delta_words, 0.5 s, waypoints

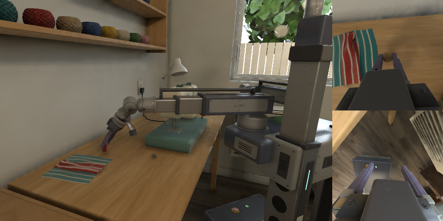R 557 426 1440, 0 100 0, 92 0 40, 80. L -277 383 889, -54 82 20, 34 0 94, 26. Camera 436, 0 24 97, 100 -2 0

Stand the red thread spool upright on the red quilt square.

R right 0 L left 33 up 10 near 80 ccw 22 tipleft 4 close 5
